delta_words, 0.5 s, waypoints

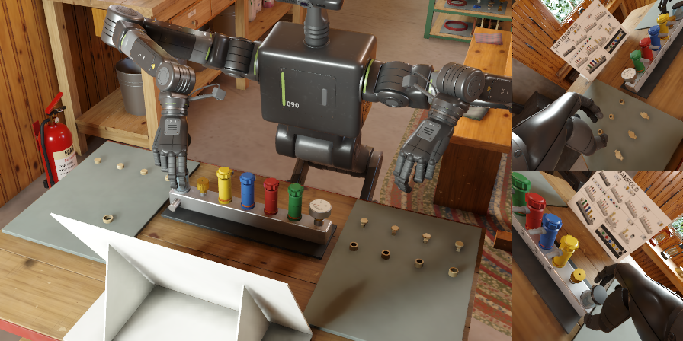R -173 808 1190, 0 100 -1, -5 -1 -100, 60, tips 15 9 124, 24 84 125, 6 84 125, -10 40 66, -21 39 59. L 321 734 1058, 0 100 0, 70 0 71, 29, tips 15 -25 124, 23 -68 125, 6 -69 125, -10 -40 66, -22 -39 60. Base. Camera 896, 0 56 83, 100 0 0

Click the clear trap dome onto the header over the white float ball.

R left 24 up 72 away 23 tipaway 0 close 1t500501500i500500500m500500500r500500500l500500500 L away 1 tipaway 0 close 1t500500500m500500500r500500500l500500500 B500501500
